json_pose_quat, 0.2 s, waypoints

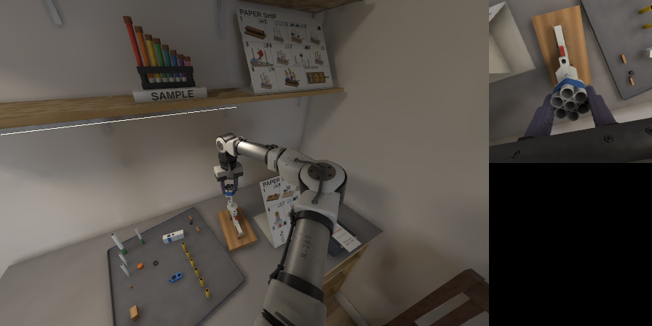R 816 65 221, 0 0 -100, -39 92 1, 45. Base. Head 0 31. Camera 260 0 698, 85 0 -52, 0 -100 0
{"arm": {"position": [0.816, 0.065, 0.221], "rotation": [0.002, 0.201, -0.980, -0.003], "gripper": 0.045}, "base": [0.000, 0.000, 0.000], "head": [-0.002, 0.548]}

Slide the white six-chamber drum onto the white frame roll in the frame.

{"arm": {"position": [0.818, 0.059, 0.210], "rotation": [0.001, 0.200, -0.980, -0.002], "gripper": 0.041}, "base": [-0.001, 0.000, 0.000], "head": [0.001, 0.546]}
